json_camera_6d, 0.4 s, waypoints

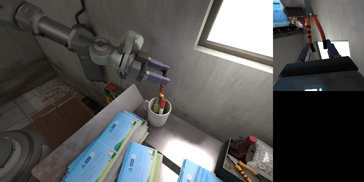R 97 -56 432, 94 31 17, 14 -76 64, 53. Camera 1399, 1 -70 -71
{"arm": {"position": [0.097, -0.056, 0.432], "rotation": [-0.326, 0.572, 0.752, 0.139, -0.758, 0.637], "gripper": 0.053}}

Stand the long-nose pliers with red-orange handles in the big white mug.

{"arm": {"position": [0.096, -0.003, 0.485], "rotation": [-0.326, 0.576, 0.750, 0.139, -0.755, 0.640], "gripper": 0.049}}
